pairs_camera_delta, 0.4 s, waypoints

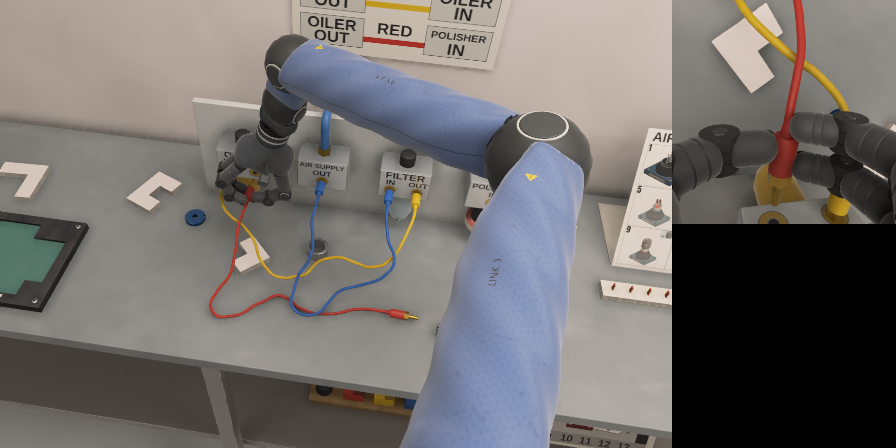R -179 -52 1205, -35 59 73, -94 -25 -24, 7, tips 0 -15 157, 15 13 159, -15 16 160. Base. Camera 1883, 3 -66 -75

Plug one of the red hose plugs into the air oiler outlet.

position x=-2 y=+0 z=+0 grip=-7 thumb thumb_x=+0 thumb_y=+21 thumb_z=-14 index index_x=+0 index_y=-16 index_z=-9 middle middle_x=+0 middle_y=-21 middle_z=-12 | base forward=+0 left=+0 turn_left=+0.0
